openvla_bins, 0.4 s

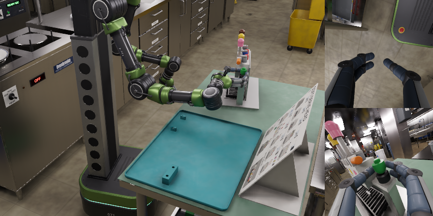R 356 -157 1630, 84 -32 43, 53 66 -53, 27, tips 0 -17 146, 12 22 146, -12 32 147. L 46 -58 2230, 19 86 47, -96 6 27, 20, tips 0 19 145, 12 -18 147, -12 -18 147. Base. Camera 1772, 0 -86 -51

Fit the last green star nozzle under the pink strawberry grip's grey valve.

118 123 118 128 128 128 24 128 128 128 128 128 128 128 128 128 128 128 128 128 128 128 42 128 128 128 128 128 128 128 128 128 128 128 128
